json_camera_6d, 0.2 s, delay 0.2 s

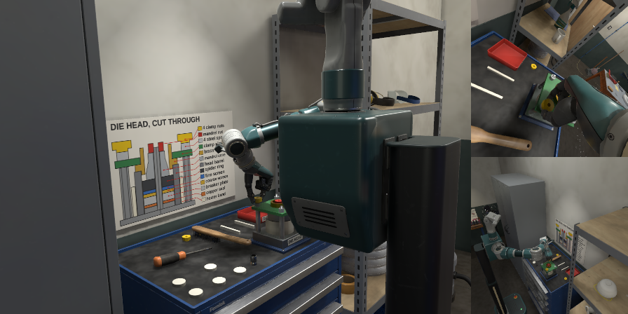R 72 136 1261, 2 99 17, 76 -13 63, 11, tips 14 29 124, 15 66 125, 6 45 62, -10 43 56, -22 42 50. Base. Camera 496, -4 -99 -16
{"arm": {"position": [0.072, 0.136, 1.261], "rotation": [-0.644, -0.112, 0.757, 0.765, -0.125, 0.632], "gripper": 0.011, "thumb": [0.014, 0.029, 0.124], "index": [0.015, 0.066, 0.125], "middle": [0.006, 0.045, 0.062], "ring": [-0.010, 0.043, 0.056], "little": [-0.022, 0.042, 0.050]}, "base": [0.000, 0.000, 0.000]}

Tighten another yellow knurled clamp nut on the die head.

{"arm": {"position": [0.071, 0.137, 1.261], "rotation": [-0.306, -0.139, 0.942, 0.951, -0.085, 0.297], "gripper": 0.011, "thumb": [0.015, 0.028, 0.124], "index": [0.015, 0.067, 0.125], "middle": [0.006, 0.045, 0.062], "ring": [-0.010, 0.043, 0.056], "little": [-0.022, 0.042, 0.050]}, "base": [0.000, 0.000, 0.000]}
